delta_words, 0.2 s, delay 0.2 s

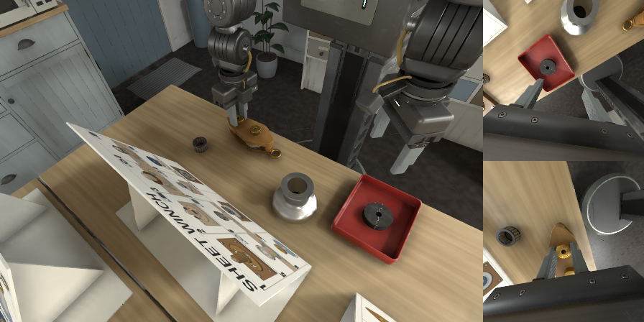R -47 487 548, 0 100 0, 72 0 69, 27. L 233 373 314, 0 100 1, -9 -1 100, 76. Base. Camera 546, -6 78 63, 100 8 0

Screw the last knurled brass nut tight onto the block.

R down 3 away 1 cw 53 close 27 L right 0 B500500500
